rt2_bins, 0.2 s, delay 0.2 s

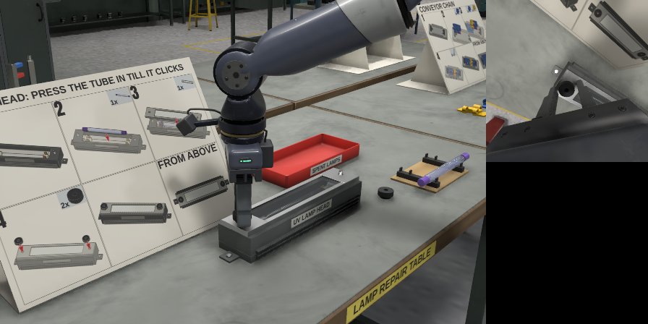R 604 -78 921, 0 0 -100, 16 -99 0, 39. Base. Camera 548 700 1316, 7 -93 -37, -100 -7 0

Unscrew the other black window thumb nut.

0 128 128 128 128 128 127 255 128 128 128
